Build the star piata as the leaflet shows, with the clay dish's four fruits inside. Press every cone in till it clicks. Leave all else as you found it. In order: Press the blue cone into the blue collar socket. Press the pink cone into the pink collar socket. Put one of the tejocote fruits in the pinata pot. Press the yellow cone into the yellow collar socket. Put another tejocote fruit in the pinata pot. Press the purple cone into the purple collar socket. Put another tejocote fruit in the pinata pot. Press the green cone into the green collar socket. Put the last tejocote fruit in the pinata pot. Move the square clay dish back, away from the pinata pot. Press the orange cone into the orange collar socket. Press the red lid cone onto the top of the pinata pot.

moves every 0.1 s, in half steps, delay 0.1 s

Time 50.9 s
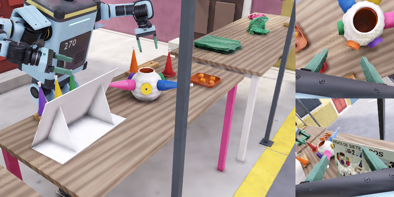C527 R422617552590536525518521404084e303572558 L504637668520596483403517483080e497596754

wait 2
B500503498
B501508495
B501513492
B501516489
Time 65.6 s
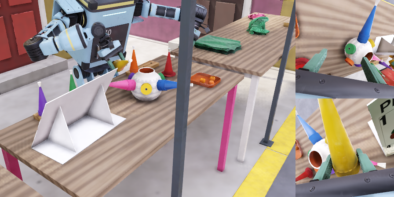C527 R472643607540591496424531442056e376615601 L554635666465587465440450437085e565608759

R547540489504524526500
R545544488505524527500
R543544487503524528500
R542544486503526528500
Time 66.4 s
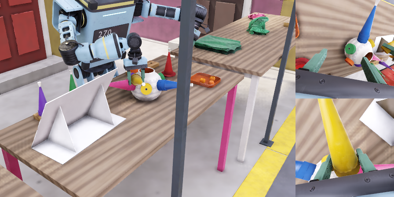C527 R490661601499600493402498478056e414619604 L554635666465587465440450437085e565608759

R535538485501528522500
R534536487499528522500
R532532488497526521500
R525528489499522517500
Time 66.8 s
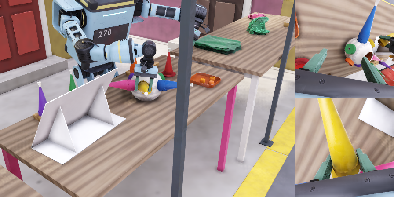C527 R497669598481598495402481498056e431618611 L554635666465587465440450437085e565608759

R516520494499514513500
R510510498499508506500
R504504500499504502500
hold
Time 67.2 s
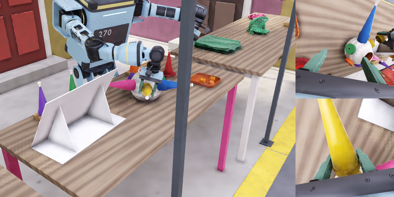C527 R500672597475597497403475506056e438618615 L554635666465587464440450437085e565608759

hold
L502502501
R498502504 L507510503503498499500
R497506512 L516520507506498496500
R496510518 L532536512510498492500
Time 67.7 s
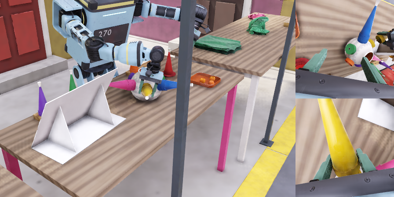C527 R500673598475597497403475506056e437618615 L555636666465587465440451436085e565609760

R496512523 L545554516513496486500
R498512523 L558570522516494483500
R499508522 L564576527519494482466
R500506520 L568580529522494481500
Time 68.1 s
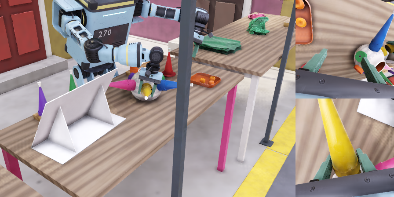C527 R499675602475597497403475506056e436621615 L566649670475593474438464430085e565611759

R500506520 L568580529522494481500
R500506520 L567578526522494481500
R500504520e498496495 L566576528520494481500
R499504517e498490495 L561570526519494482500e498506481
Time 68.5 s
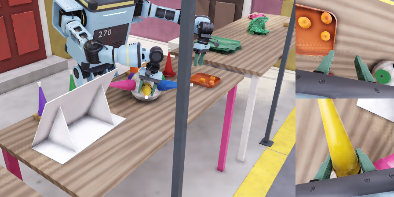C527 R499676607475597497403475506056e436621615 L580666676489599489438484423051e564614756

R499504513e499492497 L551560523516494483500
Re502496501 L537538515510496487500
L521526512508498493500
L511510505
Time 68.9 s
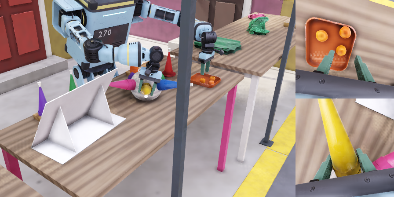C527 R499676608475597496403475507056e436620614 L590677681499600499440499420051e563615753

L504502502
hold
hold
R500504504502500501524 L499502502500506500491
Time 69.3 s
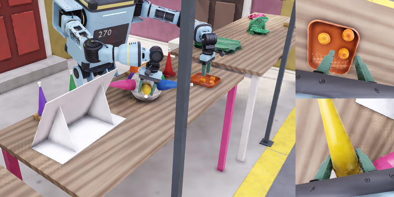C527 R499676608475597496403476507056e436620614 L591678681500600500440500420051e563615752

R501504503 L499504502500512500500
L498506504500520500500
R501496498 L497506503500526500500
R501488498 L496510505500530500500
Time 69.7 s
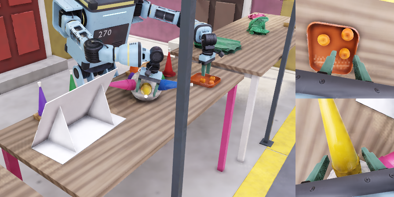C527 R499676608475597497403475506080e436620614 L591679682500600500430500429042e563615753

R505476498 L496512505500534500500
R508456497498498499500e504466491 L495512506499534502500
R507442494500498496504e499448484 L496510505499534502500
R497438492498494490500e477454474 L496510505500534500500
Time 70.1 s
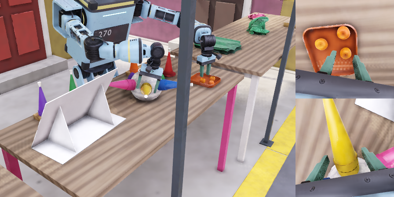C527 R500670608476597496403476506080e437616614 L590681683500600500416500446042e563616754

R483444494499490484500e454472466 L496508505498532499500
R464460497497486477500 L495512506500534500500
R450466499495482472500 L498510505500534500500
R439472503494480471500 L497512503500530500500
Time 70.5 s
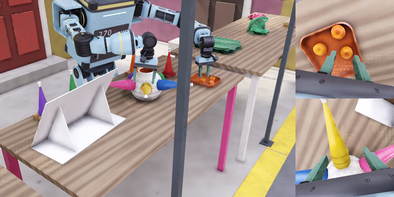C527 R494658607493599492400493496084e421610604 L589684684500600500404500472042e563617756

R433474502494480471500 L496520505500526500500
R430476503494480471500 L497530503500518500500
R429482501496482470500 L499536502500510500500
R425486496496482470500 L499532502
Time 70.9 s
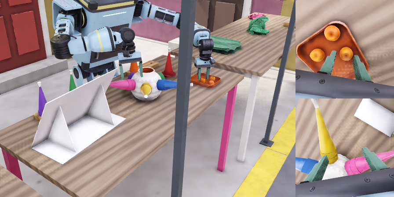C527 R481653607514598487402512483084e402610599 L588689685500600500401500485042e563618756

R425490492496482470500 L500522500500500500488
R424494489495484472500 L498514499
R424498487496484476500
R425500486494484480500
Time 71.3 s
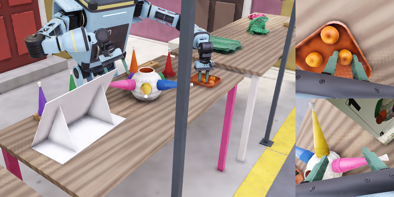C527 R464651605537592487410532470084e372610600 L588692685501600500401501486032e562620755

R422502484493486481500
R419506480492486483500 L499498502
R417510480491486485500 L497486501
R413510478489488486500 L495464496
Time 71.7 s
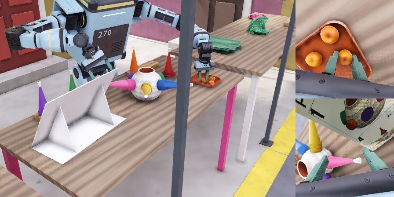C527 R447652601550585487419541458084e345603611 L588692685500600500401500486031e562620755

R407510477485488484500 L491446491
R405510481483490484500e422438590 L475440487500496500500
R405510483479492484500 L456442476499492502500
R408510489476494485500 L438450463499490502500
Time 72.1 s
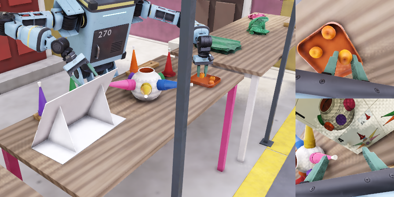C527 R425654596562576480429544445084e323587633 L583679682500600499401500483031e563615756

R410514494474498486500 L421460455502490501500
R415516498471502487500 L414462452502488501500
R418518502470504489500 L412460451499488502500
R422520506471506491500 L410460452499488502500
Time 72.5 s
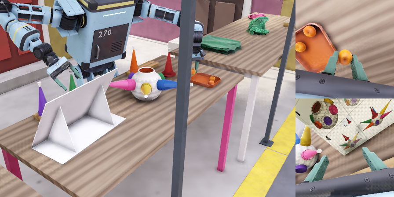C527 R408657595568565468433539437084e317579646 L567672673500600500403499476031e563614751

R423522509470506493500e481496557 L410462452500486500500
R424520512470506493500e491486540 L410462452500486500500e487486446
R423522511469506495500 L410462452499488502500
R428518502467506496500 L411462455499488502500
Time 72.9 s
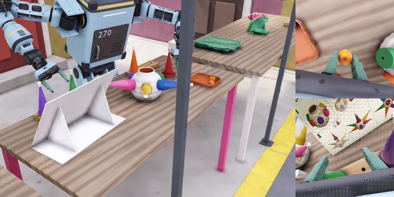C527 R389662598570551450432527432084e313576659 L545662661499600499406499465031e560611737

R431520493465506495500 L410464457500488500500
R438524476464506497500 L415462459500488500500
R448528461466508498500 L419464461500488500500
R462528449468508498500 L423466462500488500500
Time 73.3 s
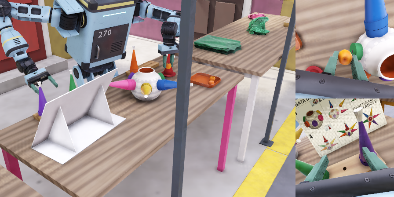C527 R375668593568533435429510430084e311584660 L526654652499600499410499457031e554608725

R474524451472506498500 L424468463500490500500
R485518460481504498500 L425474466500490500500
R494512475489502499500 L426482469500490500500
R497506488 L432488471498490499500
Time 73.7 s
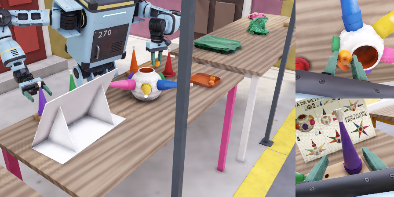C527 R372671585567522429427501431084e312591655 L512649646499600499413499451031e548606716

R499502497498500499500 L441492475500492500500
L459496484500494500500
L474498490
L488500497500498500500
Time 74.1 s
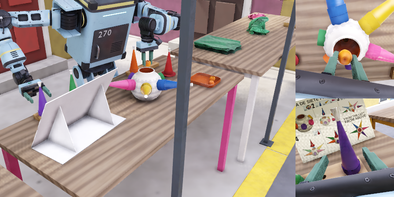C527 R371672585567521429427500431084e312593653 L501647641500600499416500446031e540605707

hold
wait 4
R499500502
hold
hold
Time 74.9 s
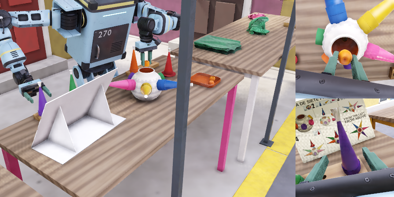C527 R371672585567521429427500431084e312593653 L500647641500600499416500445031e540605706

hold
R503508493500500500496 L501510498501500498500
R509520484e512508464 L502522496
R516534474e525512435 L500540496
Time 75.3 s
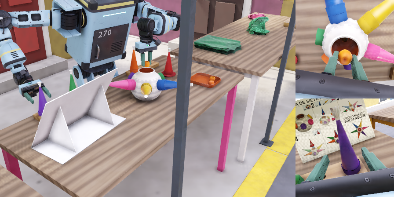C527 R372674583567521429427500431080e313594650 L500650640501600500416500445031e539606706

R516546470500500500494e538520416 L502554496
R518550471e545522415 L501568498502500501500
R514548478e549526421 L500572500
R510538487e539522443 L499574502
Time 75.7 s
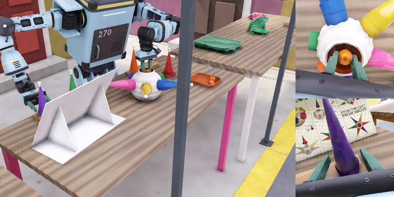C527 R376684577567521429428500431074e323599632 L501664640500600501416501445031e538613707

R508524493500502500470e527514466 L500564500
R504512495e515508482 L499548502
R500508500e507500490 L499532502
R500506500502500501500 L500518500
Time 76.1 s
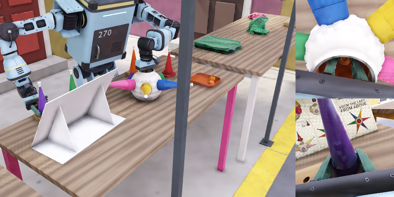C527 R377687576567520428427500432056e327601627 L501674640500600500416501445031e537618707

R500504500 L501510498500500500506
R499498502
R499488502
R502470501e484476521 L500488500e500500500
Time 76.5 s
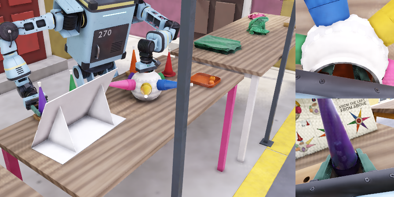C527 R377687577567521429427500432056e326600628 L501676640500600501416501445037e537619708

R506454501499498502500e479466528 L499474502e504484500
R516446503496496505500e475458535 L500450500
R531438505493492510500e475458541 L501426498
R547438508490488517500 L502408501
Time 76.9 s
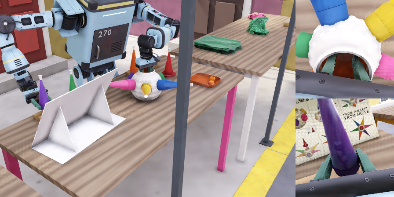C527 R381675577568522430429495430056e320592636 L501665640500600500416501445037e538613707

R560440512488484521500 L506404507499500502540
R568438514485480524500 L519412517496498505540
R568440514484478526500 L531436534493498510538
R570440515485476524500 L548462553491496516500
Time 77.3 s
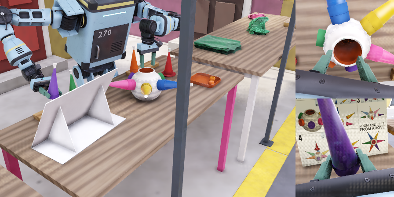C527 R392663579572527436439478423056e318587642 L503649643498600498417497445067e541606708

R569440516486474522500 L560480565489494519500
R567442517484472521500e492490518 L567490575488494521500
R564444518485472519500e495494511 L567494579486494522500
R564448518485472518500 L566494581486494522500
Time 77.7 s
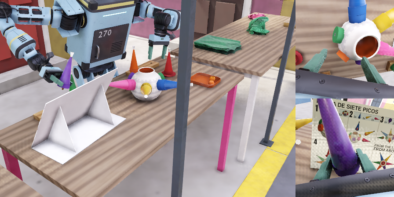C527 R409649583579534449463459417056e316583646 L518644660482597486421478442084e559610735

R564456523484472517500 L566494581486494522500
R564464527484470517500 L567494584486494522500
R563472531484470517500 L566492583486492522500
R562482537483470514500e516502470 L565492585486492520500
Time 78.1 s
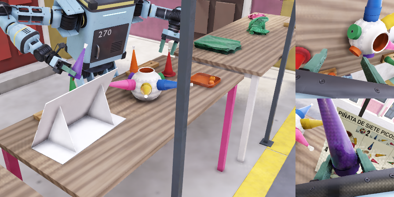C527 R423641589584539462488445417056e317583643 L532642678468591474429459442084e564613765

R560490543483470512500e524488462 L561492583485492519500
R556502550485468513500e531478457 L556494574485492518500
R556508554485468513500e535478452 L550494564488492517500
R554512555486468511500e535486452 L534494546492494512500
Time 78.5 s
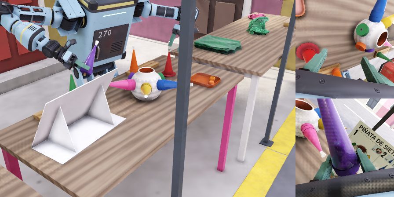C527 R433640598587543475510437423056e322580637 L543641692459584463438445444084e563612785

R549516557484466510500e539492454 L521496527495496506500
R542520557485466509500e535496457 L509500513
R538520552486468507500
R535520549486468507500
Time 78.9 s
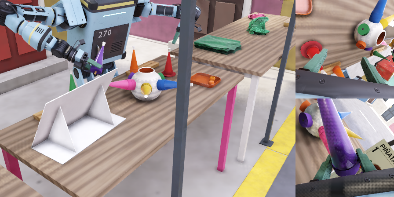C527 R444644611588548493534429438056e331578625 L547640698457580459442441444084e560610795

R531522547486468507500
R528520546486470507500
R525520547488470508500
R524522548489468506500
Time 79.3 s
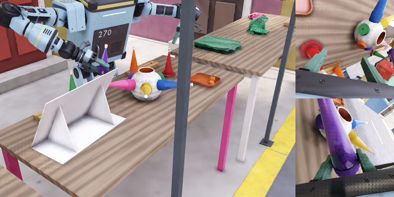C527 R450649621585553508550426455056e339578618 L547640698457581459442441444084e560610795

R524524548487466505500e529522469
R523524546487466505500
R522524548488466503500
R521522549488466503500
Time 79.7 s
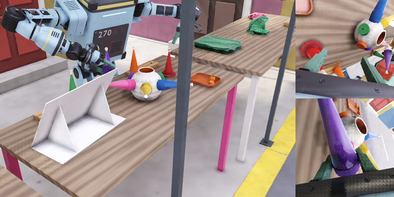C527 R456654631579557524562425477056e346583611 L547640698457581459442441444084e560610795

R520522549488464503500
R520522549488464503500
R518524548488466501500
R516522547488464501500
